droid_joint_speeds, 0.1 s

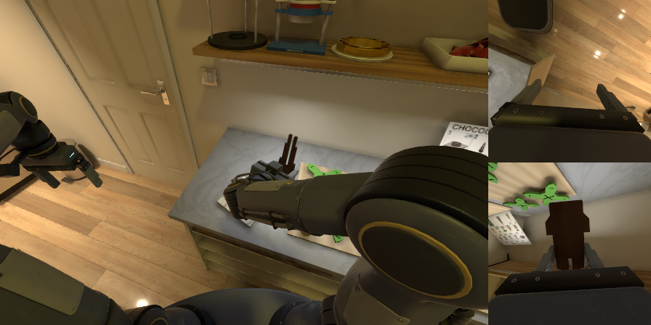R joints -69 31 -30 121 -82 72 132, 452 -142 1094, 71 -63 -31, 66 75 0, 54. L joints 3 11 -26 78 -13 83 -28, 399 463 1102, 0 0 -100, 0 100 0, 110. Torso joints 505. Base. Camera 53 -1 1521, 70 -2 -71, -3 -100 0

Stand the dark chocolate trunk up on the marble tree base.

[0.00, -0.03, -0.01, 0.03, -0.02, -0.01, 0.01, 0.56, -0.03, -0.03, 0.01, 0.03, -0.03, 0.00, 0.04, 0.00, 0.000, 0.069, 0.225, 0.00]
